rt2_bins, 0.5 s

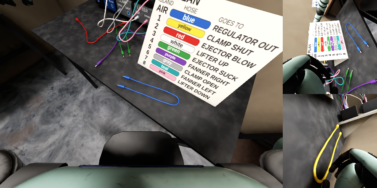R 655 -526 28, 36 -19 -91, 55 83 5, 9, tips 14 24 91, 15 55 92, 5 36 62. L 477 289 282, 42 0 -91, 0 100 0, 12, tips 14 -22 90, 14 -57 91, 6 -36 62. Base. Head 0 52. Camera 185 0 401, 41 0 -91, 0 -100 0

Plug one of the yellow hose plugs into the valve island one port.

0 129 127 109 128 128 128 223 128 128 128 128 128 128 128 128 128 128 128 128 128 128 128 216 128 128 128 128 128 128 128 128 128 128 128 128 128 128
